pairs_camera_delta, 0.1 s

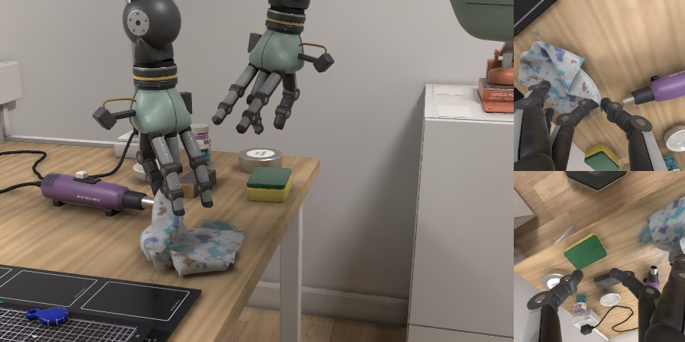R 18 -79 1006, -16 93 33, -58 18 -79, 40, tips 0 -34 145, 23 103 129, 0 23 147, -23 103 129. L -136 23 897, 1 95 30, -64 -23 73, 0, tips 0 10 146, 23 -77 145, 0 -5 148, -23 -78 145. Camera 366, -1 -95 -31

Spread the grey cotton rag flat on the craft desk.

R: position x=+1 y=+8 z=-13 rotation rx=+0.4 ry=-4.4 rz=+0.6 grip=-9 thumb thumb_x=+0 thumb_y=+5 thumb_z=-1 index index_x=+0 index_y=-1 index_z=+1 middle middle_x=+0 middle_y=-8 middle_z=-2 ring ring_x=+0 ring_y=-1 ring_z=+1 | L: position x=-2 y=+0 z=-1 rotation rx=+0.1 ry=+9.0 rz=+2.8 thumb thumb_x=+0 thumb_y=-25 thumb_z=-14 index index_x=+0 index_y=+0 index_z=-1 middle middle_x=+0 middle_y=+36 middle_z=-25 ring ring_x=+0 ring_y=+0 ring_z=+0
